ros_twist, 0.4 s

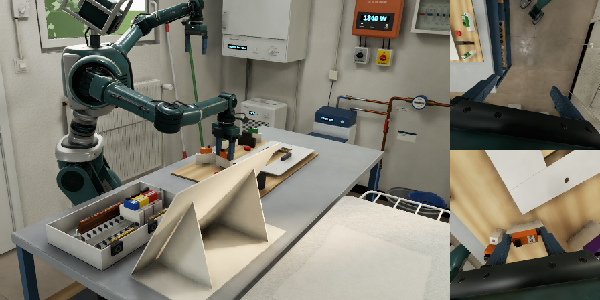R 510 -207 64, -1 0 -100, 53 -85 0, 61. L 447 343 392, 0 0 -100, -57 82 0, 110. Base. Camera 249 -1694 624, 16 93 -34, 99 -16 4

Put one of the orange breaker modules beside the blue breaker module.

right_twist: {linear: {x: 0.000, y: 0.000, z: 0.000}, angular: {x: 0.00, y: 0.00, z: 0.00}}
right_gripper: {position: 0.032}
left_twist: {linear: {x: 0.000, y: 0.000, z: 0.000}, angular: {x: 0.00, y: 0.00, z: 0.00}}
left_gripper: {position: 0.110}
cmd_vel: {linear: {x: 0.000, y: 0.000}, angular: {z: 0.000}}
